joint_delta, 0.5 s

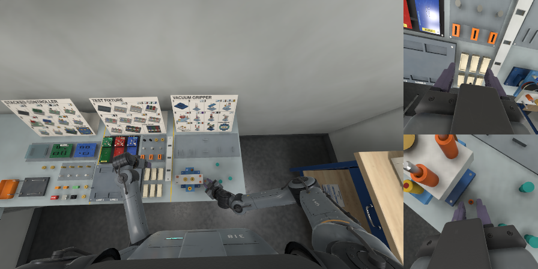R joints 24 30 -118 93 29 -39 48, 188 -36 42, 38 39 -84, 71 -70 0, 28. L joints -18 -7 21 111 -1 -91 -21, 299 349 155, 0 0 -100, 0 -100 0, 71. Torso joints 726. Base. Camera 212 -2 980, 31 -1 -95, -3 -100 0

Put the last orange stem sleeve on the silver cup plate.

R492475517450474519521500 B500500500
